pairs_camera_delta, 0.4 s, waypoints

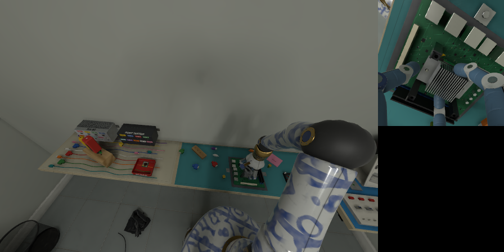R 349 260 740, 0 72 70, 11 -69 71, 54, tips 0 -42 147, 28 13 149, -29 14 149. Base. Head 25 45. Camera 754, 0 -71 -71

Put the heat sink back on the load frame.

position x=+1 y=+1 z=+1 grip=-15 thumb thumb_x=+0 thumb_y=+1 thumb_z=+0 index index_x=-11 index_y=-1 index_z=-2 middle middle_x=+10 middle_y=-1 middle_z=-2
